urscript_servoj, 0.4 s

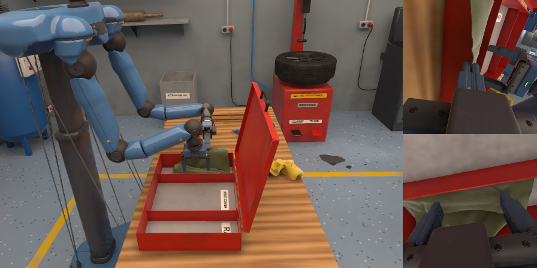R joints -7 6 104 13 -108 102, 462 -121 76, 0 22 -98, -100 0 0, 94. L joints -2 12 83 56 -92 5, 511 18 96, 0 -83 -56, 0 -56 83, 2. Torso joints 762. Base. Camera 547 -1281 834, -4 89 -45, 100 3 -4
servoj([-0.1225, 0.1035, 1.8208, 0.2280, -1.8896, 1.7716]) # right
rq_move(0) # right
servoj([-0.0276, 0.2083, 1.4544, 0.9808, -1.5972, 0.0925]) # left
rq_move(250) # left
set_torso([0.762])
set_base([0.000, 0.000, 0.0000])

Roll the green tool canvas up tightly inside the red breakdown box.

servoj([-0.1646, 0.1626, 1.7308, 0.2835, -1.8395, 1.8209]) # right
servoj([-0.0264, 0.2081, 1.4544, 0.9816, -1.5974, 0.0922]) # left
rq_move(251) # left
set_base([0.000, 0.000, -0.0001])
